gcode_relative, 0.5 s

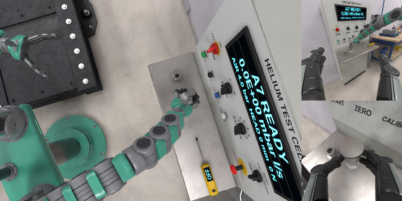R 899 -53 978, 63 37 -68, 50 -86 0, 31, tips 0 -24 145, 12 24 146, -12 24 147. L 462 299 1171, 75 -66 -7, -66 -74 -13, 126, tips 0 75 145, 12 -74 147, -12 -74 147. Camera 696 -81 2007, 3 7 -100, 90 -44 0

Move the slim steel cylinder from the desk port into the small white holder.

T1 G91 G1 X0.5 Y-0.1 Z-12.2 A0.0 B0.0 C0.0 S16.9
